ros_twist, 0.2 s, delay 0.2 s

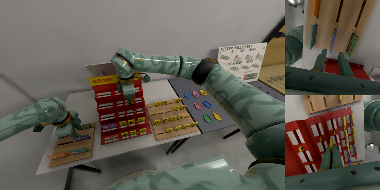R 443 -22 214, 0 -1 -100, -100 -1 0, 4. L 377 266 100, 0 0 -100, 100 0 0, 30. Base. Camera 118 -17 592, 66 -15 -74, -22 -98 0

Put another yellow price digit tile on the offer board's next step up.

right_twist: {linear: {x: -0.015, y: 0.081, z: -0.101}, angular: {x: 0.00, y: 0.00, z: 0.00}}
right_gripper: {position: 0.000}
left_twist: {linear: {x: -0.001, y: 0.011, z: -0.045}, angular: {x: 0.00, y: 0.00, z: 0.00}}
left_gripper: {position: 0.030}
cmd_vel: {linear: {x: 0.000, y: 0.000}, angular: {z: 0.00}}
